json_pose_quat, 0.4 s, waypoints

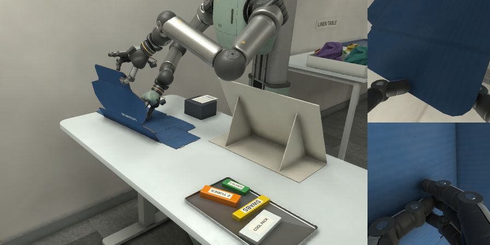R 513 -76 767, 62 25 -74, 69 27 67, 0, tips 0 -2 143, 23 0 146, 0 9 150, -23 0 146. L 621 75 1021, 66 -32 -68, -5 88 -47, 40, tips 0 29 129, 23 -99 132, 0 -28 130, -23 -101 131. Base. Camera 823 1363 1361, -32 -87 -38, -94 34 2
{"right": {"position": [0.513, -0.076, 0.767], "rotation": [0.201, 0.523, 0.772, 0.300], "gripper": 0.000, "thumb": [0.000, -0.002, 0.143], "index": [0.023, 0.000, 0.146], "middle": [0.000, 0.009, 0.150], "ring": [-0.023, 0.000, 0.146]}, "left": {"position": [0.621, 0.075, 1.021], "rotation": [0.337, -0.111, 0.909, -0.219], "gripper": 0.040, "thumb": [0.000, 0.029, 0.129], "index": [0.023, -0.099, 0.132], "middle": [0.000, -0.028, 0.130], "ring": [-0.023, -0.101, 0.131]}, "base": [0.000, 0.000, 0.000]}

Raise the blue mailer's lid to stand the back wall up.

{"right": {"position": [0.496, -0.084, 0.761], "rotation": [0.199, 0.523, 0.774, 0.296], "thumb": [0.000, -0.002, 0.144], "index": [0.023, -0.002, 0.145], "middle": [0.000, -0.002, 0.145], "ring": [-0.023, -0.002, 0.145]}, "left": {"rotation": [0.338, -0.112, 0.909, -0.219], "gripper": 0.041, "thumb": [0.000, 0.030, 0.129], "index": [0.023, -0.103, 0.128], "middle": [0.000, -0.028, 0.131], "ring": [-0.023, -0.103, 0.128]}}
